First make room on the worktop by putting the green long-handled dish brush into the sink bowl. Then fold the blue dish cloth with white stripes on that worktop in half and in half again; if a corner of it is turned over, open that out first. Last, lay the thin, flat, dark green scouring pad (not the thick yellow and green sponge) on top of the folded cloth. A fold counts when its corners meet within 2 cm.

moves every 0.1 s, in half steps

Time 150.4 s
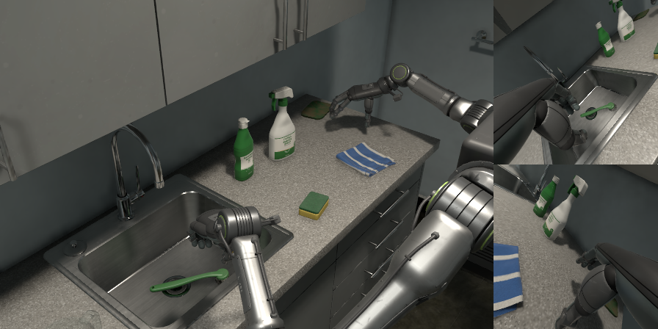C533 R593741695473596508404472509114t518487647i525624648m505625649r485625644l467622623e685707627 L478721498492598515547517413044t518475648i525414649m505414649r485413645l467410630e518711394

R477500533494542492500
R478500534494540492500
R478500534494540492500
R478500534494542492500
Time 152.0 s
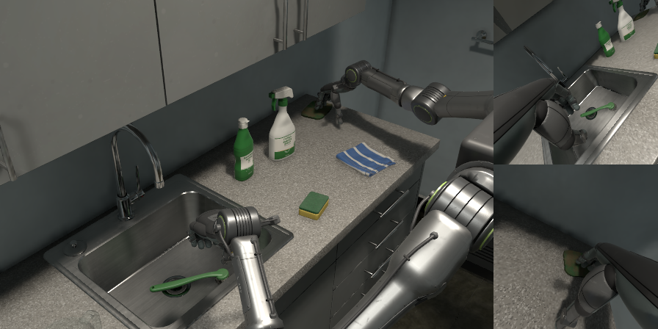C533 R577749721497600503449496586114t518487647i525624648m505625649r485625644l467622623e644692629 L478722498492598515547517413044t518475648i525414649m505414649r485413645l467410630e518711394

hold
hold
hold
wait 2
R504498496500502500500
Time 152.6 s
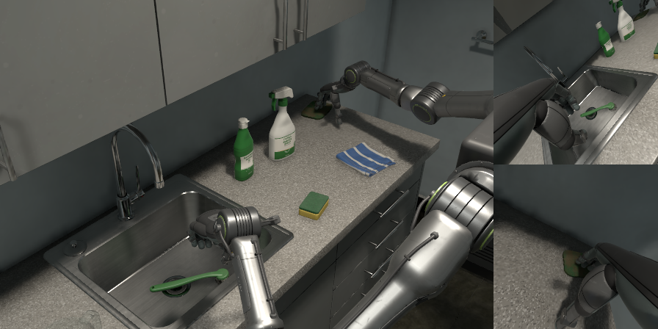C533 R577749722498600504449495586114t518487647i525624648m505625649r485625644l467622623e643692629 L478722498492598515547517413044t518475648i525414649m505414649r485413645l467410630e518711394

hold
hold
hold
R503510497
R503522497499500499500
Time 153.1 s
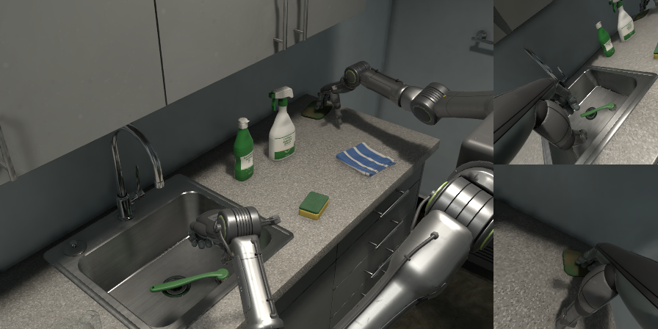C533 R577749722498600504450495586114t518487647i525624648m505625649r485625644l467622623e643692629 L478721498492598515547517413044t518475648i525414649m505414649r485413645l467410630e518711394

R503530497497500497500
R501528499
R501516496
R504506496500500500500
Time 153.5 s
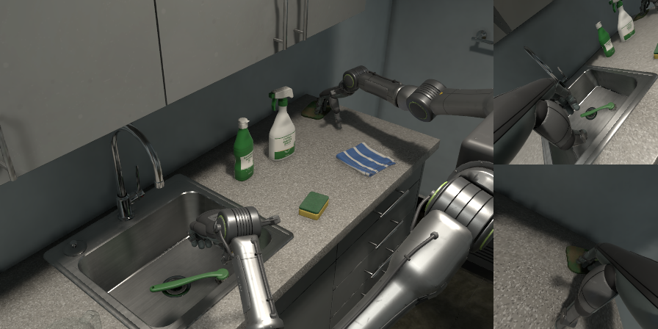C533 R577755722499600502450497586114t518487647i525624648m505625649r485625644l467622623e640689629 L478722498492598515547517413044t518475648i525414649m505414649r485413645l467410630e518711394

hold
hold
hold
hold
Ri501499500
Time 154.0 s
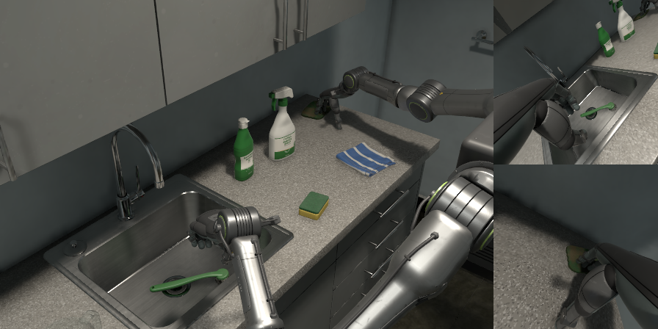C533 R577755722499600503449497586114t518487647i525625648m505625649r485625644l467622623e640690628 L478721498492598515547517413044t518475648i525414649m505414649r485413645l467410630e518711394

hold
hold
hold
R502498480t500504501i500493501m500496500r500496500l500497502
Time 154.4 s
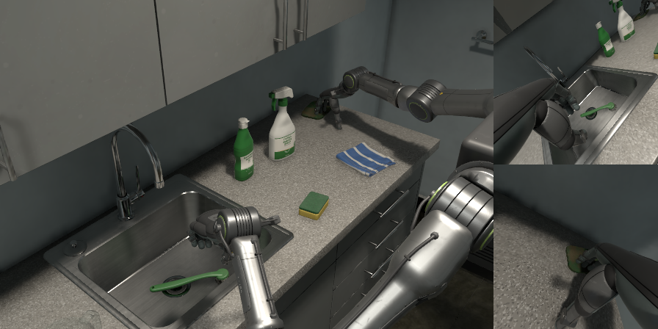C533 R577755722499600503450497586114t518487647i526624648m505625649r485625644l467622623e640690628 L478721498492598515547517413044t518475648i525414649m505414649r485413645l467410630e518711394

R504498465t500507501i499489501m500493500r500492500l500494503
R503498453t500510501i499487501m500490500r500490500l500492504
R503498450t500510500i500488500m500489500r500489500l500492504
R502498449t500510500i500489500m500488500r500489500l500493503
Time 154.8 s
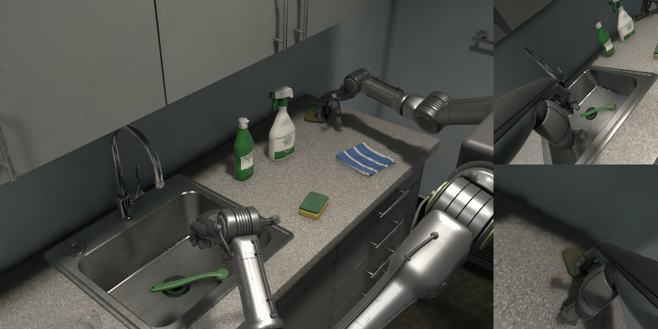C533 R578755717499600503450497586102t518495648i525613649m505617649r485616644l467615627e647700625 L478721498492598515547517413044t518475648i525414649m505414649r485413645l467410630e518711394

R499500449t500511500i500489500m500488500r500489500l500492503
R499500449t500511500i500489500m500488500r500489500l500491502
R499500449t500511500i500488500m500489500r500489500l500490501
R501500450t500511500i500488500m500488500r500489500l500490500
